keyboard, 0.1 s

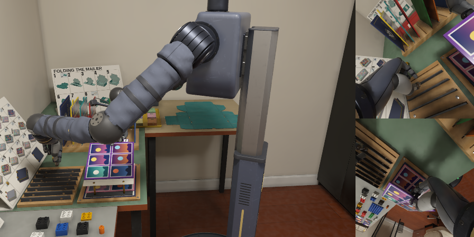R -246 510 1059, 10 28 -96, -4 96 27, 0, tips 15 39 124, 24 54 126, 7 54 125, -10 43 56, -22 42 51. L -451 567 1024, 0 100 0, 12 0 -99, 3, tips 15 -33 124, 16 -60 125, 7 -43 74, -10 -40 66, -21 -40 59. Base. Camera 631, 1 35 94, 100 -2 0

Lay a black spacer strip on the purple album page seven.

R> f3 i1 x1 L> f7
